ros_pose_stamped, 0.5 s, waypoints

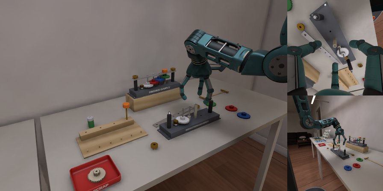R 405 35 929, 0 1 -100, -55 83 0, 80, tips 0 -47 152, 42 24 152, -42 24 152. Base. Camera -151 546 1257, 83 -39 -40, -44 -90 -3
pose: {position: {x: 0.4055, y: 0.0345, z: 0.9289}, orientation: {x: -0.289, y: 0.957, z: 0.003, w: 0.000}}
gripper: {position: 0.0797}
thumb: {thumb_x: 0.0000, thumb_y: -0.0470, thumb_z: 0.1519}
index: {index_x: 0.0421, index_y: 0.0243, index_z: 0.1519}
middle: {middle_x: -0.0423, middle_y: 0.0244, middle_z: 0.1519}
base: {forward: 0.0000, left: 0.0000, turn_left: 0.000}

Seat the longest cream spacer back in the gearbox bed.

pose: {position: {x: 0.4055, y: 0.0351, z: 0.9293}, orientation: {x: -0.290, y: 0.957, z: 0.004, w: -0.001}}
gripper: {position: 0.1051}
thumb: {thumb_x: 0.0000, thumb_y: -0.0622, thumb_z: 0.1532}
index: {index_x: 0.0538, index_y: 0.0307, index_z: 0.1533}
middle: {middle_x: -0.0540, middle_y: 0.0309, middle_z: 0.1534}
base: {forward: 0.0000, left: 0.0000, turn_left: 0.001}
